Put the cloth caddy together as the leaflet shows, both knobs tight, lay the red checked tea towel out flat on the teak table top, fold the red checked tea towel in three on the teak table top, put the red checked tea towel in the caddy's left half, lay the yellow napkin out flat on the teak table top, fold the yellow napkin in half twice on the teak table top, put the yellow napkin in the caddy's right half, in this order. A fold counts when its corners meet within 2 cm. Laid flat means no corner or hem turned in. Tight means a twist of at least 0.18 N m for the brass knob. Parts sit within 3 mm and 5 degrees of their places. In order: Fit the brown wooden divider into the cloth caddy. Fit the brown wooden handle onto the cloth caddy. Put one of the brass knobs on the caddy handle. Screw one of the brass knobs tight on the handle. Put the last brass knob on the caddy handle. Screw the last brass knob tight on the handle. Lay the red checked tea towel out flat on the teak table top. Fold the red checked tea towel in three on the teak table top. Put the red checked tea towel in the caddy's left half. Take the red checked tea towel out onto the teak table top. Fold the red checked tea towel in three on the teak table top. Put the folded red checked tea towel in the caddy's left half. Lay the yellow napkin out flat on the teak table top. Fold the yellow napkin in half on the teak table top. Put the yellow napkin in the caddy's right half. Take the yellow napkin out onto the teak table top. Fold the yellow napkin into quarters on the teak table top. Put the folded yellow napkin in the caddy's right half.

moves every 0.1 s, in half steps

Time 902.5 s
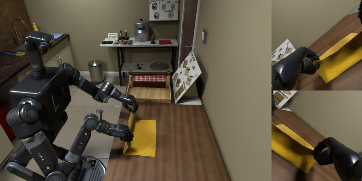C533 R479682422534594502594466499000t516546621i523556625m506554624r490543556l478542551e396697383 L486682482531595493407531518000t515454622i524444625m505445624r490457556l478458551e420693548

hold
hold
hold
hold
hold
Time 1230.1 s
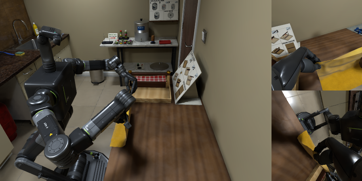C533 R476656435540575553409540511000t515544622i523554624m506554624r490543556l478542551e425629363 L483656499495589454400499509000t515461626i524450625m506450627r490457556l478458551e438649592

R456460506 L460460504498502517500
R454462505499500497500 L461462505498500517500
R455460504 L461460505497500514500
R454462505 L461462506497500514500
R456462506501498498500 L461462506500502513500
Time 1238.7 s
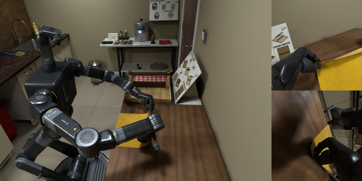C533 R506693432536582546407535511000t515544622i523554624m506554624r490543556l478542551e443641382 L515691496524586456405531509000t516461626i524450626m506449627r490457556l478458551e432670584

R499496502
hold
hold
hold
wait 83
R498498499 L500498500
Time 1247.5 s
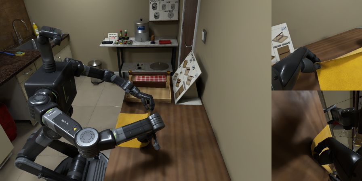C533 R506692432536582546407535511000t515544622i523554624m506554624r490543556l478542551e443641382 L515691496524586456405531509000t516461626i524450626m506449627r490457556l478458551e432670584

R501498498 L502498501
R504498497499498502500 L503496499
R505496498 L504496500
R507496499 L506498501
R507496499 L506498501
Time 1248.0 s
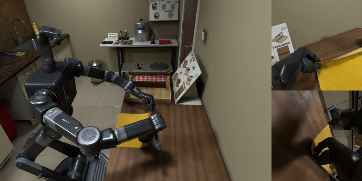C533 R508692432534582546406534510000t515544622i523554624m506554624r490543556l478542551e444640384 L516691496524586456405531509000t516461626i524450626m506449627r490457556l478458551e433669583

R504498500 L503498499501502498500
R503498499
hold
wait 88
R499498502
hold
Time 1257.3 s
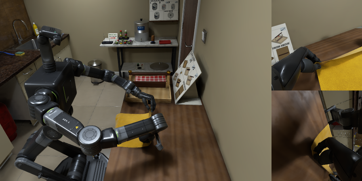C533 R509692432535582546406534510000t515544622i523554624m506554624r490543556l478542551e445640385 L517691496524586456406531510000t515461626i524450625m506449627r490457556l478458551e433669583

R502498501 L499498502
R502498501
R502498501501500498500 L499500502
R502498501
L499498502499498502500
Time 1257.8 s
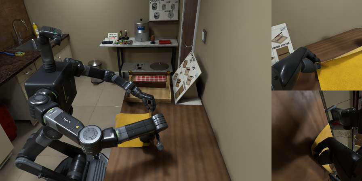C533 R510693432535582546407534510000t515544622i523554624m506554624r490543556l478542551e445640386 L517692496524586456406531510000t515461626i524450625m506449627r490457556l478458551e433669583

R501498503
hold
hold
hold
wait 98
R495492502 L495494502499500497500
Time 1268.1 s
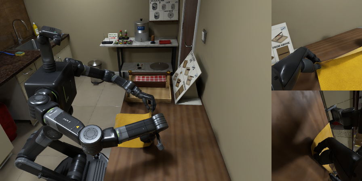C533 R510693432535582546407534510000t515544622i523554624m506554624r490543556l478542551e445640386 L517692496524586456405531509000t515461626i524450625m506449627r490457556l478458551e433669583

R490486502 L490490502
R483480502501500498500 L483482502
R477476501 L478476502501500498500
R472472501501500498500 L476474503e496490516
R472472501501500498500e484486474 L473474504499502497500
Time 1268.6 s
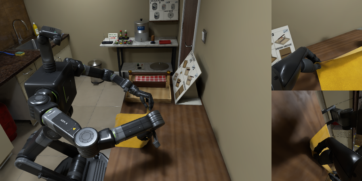C533 R505688432536581546407536510000t515544622i523554624m506554624r490543556l478542551e442639382 L513687497525586456406532509000t515461626i524450625m506449627r490457556l478458551e432669585

R471472503 L471474503499502497500
R470476502501500498500 L471476503
R469480504 L469480504499500497500
R469484504502500496500 L469484504500500496500
R466488505500498496500 L466490505499500493500
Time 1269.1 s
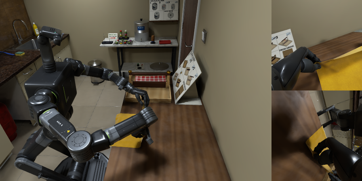C533 R498683433538580547408538511000t515544622i523554624m506554624r490543556l478542551e438637375 L505682497528585455407535509000t515461626i524450625m506449627r490457556l478458551e430668589

R464490504501498494500 L465492507500500491500
R463492506502498492500 L463494506498500490500
R461492505502500492500 L461492505498500490500
R460494504500500491500 L460494504498500490500
R460494504500498491500 L460496504498500490500e475508514
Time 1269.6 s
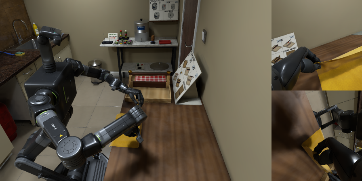C533 R489681434543577547411544510000t515544622i523554624m506554624r490543556l478542551e431638368 L496681498535582454410543509000t515461626i524450625m506449627r490457556l478458551e423672592

R460496504502498492500 L461500505498500490500
R460496504502498492500 L461500505498502490500
R462498503502500492500 L460500504499502488500
R462498503500498491500 L460498504499500488500
R462502503501498489500e469492477 L461502505498500487500
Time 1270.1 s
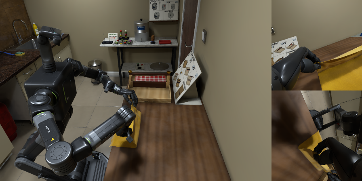C533 R480681435548573549414551509000t515544622i523554624m506554624r490543556l478542551e423638362 L487681499542578454415551509000t515461626i524450625m506449627r490457556l478458551e416675595

R461504505501498489500 L461504505498500486500
R461508505501500489500 L461510505499500484500
R461510505501498489500 L462512503498500483500
R461514505500498487500 L464518504497500485500e448520504
R464516504500498487500 L464520504498500483500
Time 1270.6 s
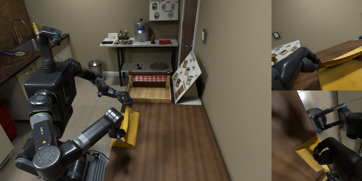C533 R472684436555567550420559509000t515544622i523554624m506554624r490543556l478542551e414637357 L479684500552571452422562508000t515461626i524450625m506449627r490457556l478458551e405681597

R466518505502498488500 L466522505499500484500
R467522503501498489500 L468522506498500486500
R467520503500498491500 L470520505498500487500
R467520503500498491500 L470520505498500487500
R470518502500500491500 L471522503499500488500e454512498
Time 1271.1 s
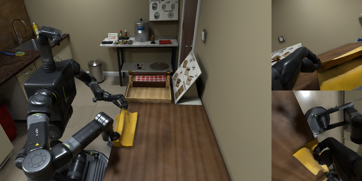C533 R464689437560561551426566508000t515544622i523554624m506554624r490543556l478542551e406637353 L471689501560563452430571507000t515461626i524450625m506449627r490457556l478458551e391685597

R471520503500500491500 L471524503498500490500
R473520504500500491500 L474524502498500490500
R478520504499498493500 L478522502498500490500
R483516502498498495500 L481516501499500493500
R488512501500498496500 L487512502500500496500
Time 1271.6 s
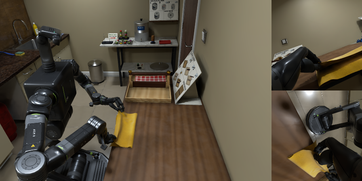C533 R458694437564557551430571508000t515544622i523554624m506554624r490543556l478542551e401637351 L465694501565558451436577507000t516461626i524450625m506449627r490457556l478458551e381688595

L494508503499500497500
hold
L500500500
hold
hold
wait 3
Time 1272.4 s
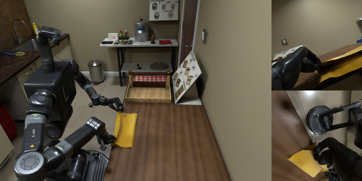C533 R458694437564556552431572508000t515544622i523554624m506555624r490543556l478542551e400637351 L464695501565558451437577506000t516461626i524450625m506449627r490457556l478458551e379688595

R502500501 L505500503
hold
hold
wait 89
R500500500 L499500502
R499502502 L499502502
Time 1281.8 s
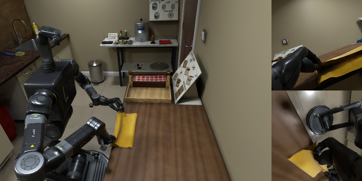C533 R458695437564556552431572508000t515544622i523554624m506555624r490543556l478542551e400637351 L465695502565558451437577506000t516461626i524450625m506449627r490457556l478458551e379688595

R496506503499502497500 L496504503499500497500
R495508506 L492508503
R493508505499500497500 L489508503500500496500
R494508503499500497500 L492508503
R493508501499500497500 L494508503499500497500
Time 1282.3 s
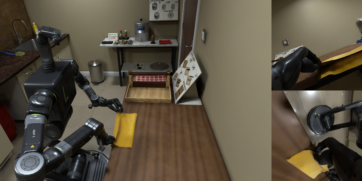C533 R456697438566555551433573508000t515544622i523554624m506555624r490543556l478542551e400638351 L463697502567556451439579506000t516461626i524450625m506449627r490457556l478458551e376688595

R493508501 L494508503499500497500
R495506502501500498500
R496504503 L497502501501500498500
hold
hold
hold
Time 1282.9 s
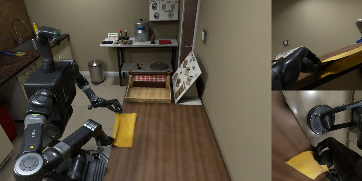C533 R455698438567554551433574508000t515544622i523554624m506555624r490543556l478542551e398638351 L462698502568555451440580506000t516461626i524450625m506449627r490457556l478458551e375688595

R502500501498500499500
hold
hold
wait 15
R504494500i500497499 L504496502t501483494i497508497m500509495r500500501
R507490499t501501500i500499500m500498499r500499503l501498502 L506492501t500487496i498505498m500506496r500500503l501501502
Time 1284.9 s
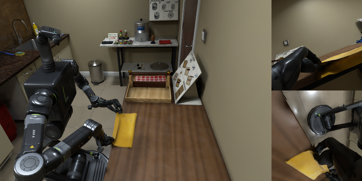C533 R455698438567554551434574508000t515544622i523554624m506555624r490543556l478542551e399638351 L462698502568555451440580506000t516461626i524450626m506449627r490457556l478458551e375688595

R512488499t500490502i500507501m500507501r500499504l502497504 L509488500t500499498i500495500m500497498r501503505l500501504
R512488499t500485502i500511501m500511501r500498508l501498507 L507488499t499509499i500487500m500486500r500502508l501502507
Rt500485502m500511501l500499506 L504492500t499513498i500484500m500484499l501502506
Rt500491500m500506500r500500504 L501496503i499486500m500487499r500500504l500501504
R495500497t500497500m500501500r500500502 L495500506t500506500i499495500m500496499r500500502l500500502
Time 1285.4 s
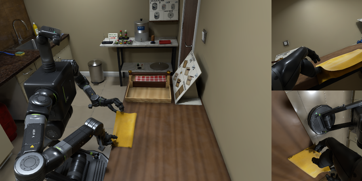C533 R457696437567554551434574508022t515529625i523565625m507566625r490541564l479539559e399638351 L463695502568555451440580506021t515471624i524435626m506434625r490459565l479461559e376688595

R488500494r500500502l500500501 L488500510m500501500l500500501e494492511
R482500491 L484502510t500500501
R482500491 L482502509t500499500
R483500489 L482502509
R483500489 L483502511
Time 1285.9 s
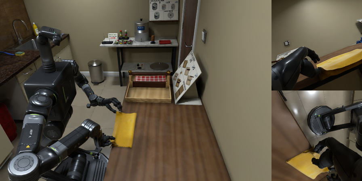C533 R453696435567554551434574508023t515528624i523566626m507565625r490541566l479539559e395636349 L459696504568555451440580506022t515472624i523434626m506435625r490459566l479461560e373686597

R483502489 L483502511
R483502489 L486500510
R484496483 L485496512
R485490476 L485492515
R487486473 L485490517
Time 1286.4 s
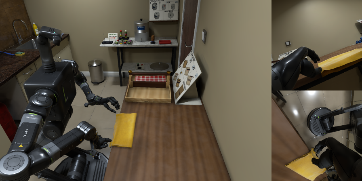C533 R449696431567554551434574508023t515528624i523566626m507565625r490541566l479539559e388633348 L455695507568555451440580506022t515472624i523434626m506435625r490459566l479461560e370683601

R489488474 L485492517
R495492484 L491494513
L497498505
R502498501
hold
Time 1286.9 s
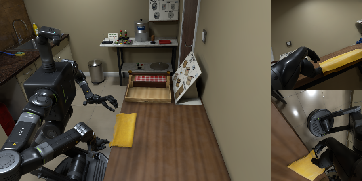C533 R447694427567554551434574508023t515528624i523566626m507565625r490541566l479539559e383630347 L452694509568555451440580506022t515472624i523434626m506435625r490459566l479461560e369680603

hold
hold
R505488503499502506500t500499500m500501500 L502500501501500498500
R511476506498502512500t500498500i500502500m500503500 L500502500502500496500t500501500m500499500
R515460510497504519500 L500504500503498495500
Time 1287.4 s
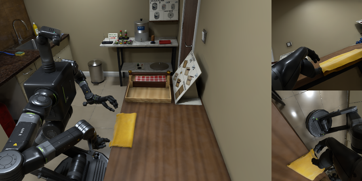C533 R448691428564558550430571508025t515527625i523566626m507567625r490541566l479539559e385631347 L452695509569554452441581507023t515472624i523434626m506434625r490459566l479461560e369680603

R516450513494508524500t500498500i500502500 L499506497504498493500t500502500i501499500m500498500
R519446516494510529500t500498500i500503500m500502500 L499506497504498493500t500501500m500499500
R522452518494514529500t500498500i500502500 L497508496505500491500t500501500i500498500m500499500
R521464520493520526500t500498500i500502500m500502500 L497508496505500491500t500501500m500499500
R518472521492526523500t500498500i500502500e562500519 L497508496506498489500t500502500i500498500
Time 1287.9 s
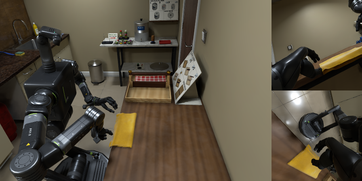C533 R451681432555574539417554514031t515524624i524570626m507570625r490541566l479539559e400634351 L451696508573551455447585509026t515474624i523433626m506433625r490459566l479461560e368682601

R517478520493528519500t500498500m500502500 L499506497506498489500m500499500
R515480519493530519500t500498500i500502500 L497508496506498489500m500498500
R514482521493530519500 L498508495505498491500i500499500
R517482520493530519500t500498500i500502500m500502500 L498508495505498491500t500501500i500499500
R518482523491530518500i500501500 L500508496505500491500
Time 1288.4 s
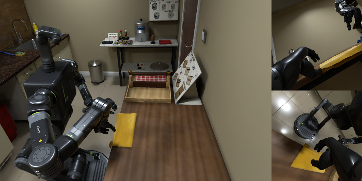C533 R455676436549585520415542533036t514522624i524572626m507572625r490541566l479539559e413634356 L451698507578546458455588513030t515475624i524431626m506430626r490459566l479461560e367684599

R515486524491530518500t500498500i500501500 L500508496506500492500t500502500i500499500m500499500
R514486525493530519500 L500508496507498490500i500499500
R513488523493530519500t501498500i500501500m500501500 L498508495506498489500t500502500i500498500m500498500
R515488524493530519500i500501500 L498510495503496490500
R515490524493530517500t500498500i500502500m500502500 L498510495499496493500t500502500i500498500m500498500
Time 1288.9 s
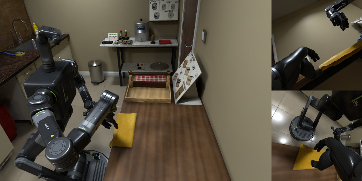C533 R458674441538593502420531552039t515520624i524574626m507574626r490541566l479539559e425633363 L451700506583541462462591515034t514477624i524429626m506429626r490459566l479461560e368686597

R517490524493530517500 L499512493499494493500
R517490524493528519500t500498500i500502500m500502500 L500512491497492492500t501502500i500498500m500498500
R516492526493530519500t500499500e536488530 L503512490497492492500
R517496529493530519500t500498500i500502500m500502500 L504512488497492494500t500502500i500498500m500498500
R518496530493530519500t500499500i500501500 L506512489497492494500t500502500
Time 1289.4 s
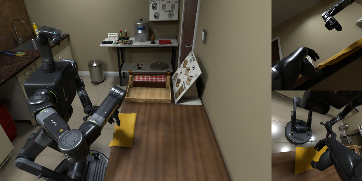C533 R461672447521597488432523569044t515517624i524576626m507577626r490541566l479539559e434631370 L451703504587535466467594511039t515480624i524426626m507426626r490459566l479461560e367691591

R518498530493530517500 L505512491497492494500t500502500i500498500m500498500
R518498530498532512500 L506510492497492492500t500502500
R519498533502532505500 L505508494497494492500
R520500535505534503500 L505506494497494494500
R521502538506534501500 L506504497497494496500
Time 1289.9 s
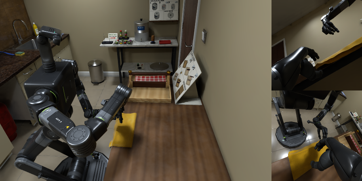C533 R466672455509598484452518586045t515517624i524577626m507577626r490541566l479539559e439632376 L452705502591529471472596507043t515482624i524424626m507424626r490459566l479461560e368695585

R522504541506536501500 L509502496499496497500
R520504544506536501500 L511500497
R521506547505536503500e514498516 L513500498499498497500
R522508550505534503500 L513500500
R525510551506536501500 L514500498
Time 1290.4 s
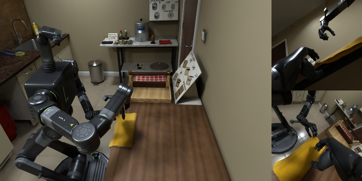C533 R471674466502599487480513597045t515517624i524577626m507577626r490541566l479539559e443632381 L455706502592527473474596506043t515482624i524424626m507424626r490459566l479461560e369697583

R524510553507536499500 L514500498500498500500t500499500i500501500m500501500
R523510550506532501500 L515500497
R520508544504528500500 L515500497501498498500
R516506535504522500500 L513498498
R511504526503516499500 L507498499498498499500
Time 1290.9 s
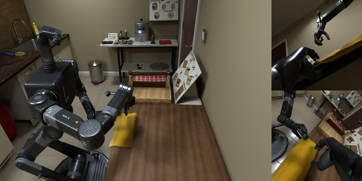C533 R476676477498600491504509599045t515517624i524577626m507577626r490541566l479539559e447633387 L459706501593526474475597505041t515481624i524425626m507425626r490459566l479461560e371699581

R506502514502510501500 L504498500
hold
hold
hold
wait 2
R498500499 L496500498
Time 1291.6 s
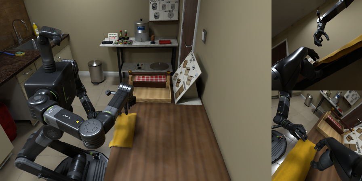C533 R477677479498600491507509599045t515517624i524577626m507577626r490541566l479539559e447634388 L459706501593526474475597505041t515481624i524425626m507425626r490459566l479461560e371699580

hold
hold
hold
L500494500503500504500t500498500i500503500m500503500
L499492502503500506500t500497500
L499490502504500509500t500492499i499505499m500504499r500500498l500500498
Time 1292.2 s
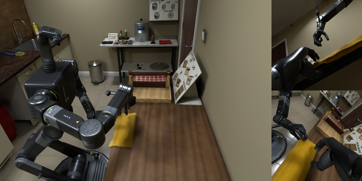C533 R477677479498600491507509599045t515517624i524577626m507577626r490541566l479539559e447634388 L459705501593528475472596506037t515480624i524428626m507427626r490459566l479461560e370699581

L499492502503500508500t500496500i500505500m500504500r500500501l501500500
L498490499503502508500t500496500i500505500m500505500l500500501
L498492499504500509500t500498500i500504500m500505500l500500501
L499492497503500511500t500497500i500505500m500505500
R498498499 L499492497503500508500t500497500i500505500m500505500
